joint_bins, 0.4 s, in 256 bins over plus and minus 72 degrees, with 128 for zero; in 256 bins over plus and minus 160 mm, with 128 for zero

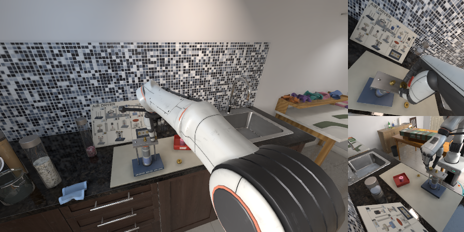R joints -13 1 95 -34 59 14, 641 99 195, -1 -1 -100, 99 -17 -1, 11, tips 23 44 176, 22 88 178, 10 64 89, -14 60 80, -31 59 72. Torso joints 430. Camera 30 136 618, 86 -20 -46, -23 -97 0

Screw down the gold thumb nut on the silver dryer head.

141 130 126 175 124 53 0 128 128 128 128 128 128 128 128 128 128 128 128 128 128 128 128
